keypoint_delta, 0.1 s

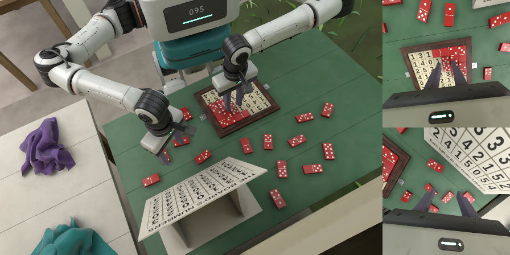R -142 721 306, 0 100 0, -53 0 -85, 69. L 58 747 480, 0 100 0, -90 0 -43, 33. Base. Camera 1574, -10 88 47, 99 12 0

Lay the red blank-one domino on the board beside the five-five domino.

L506489472492500498509500500 B500500500
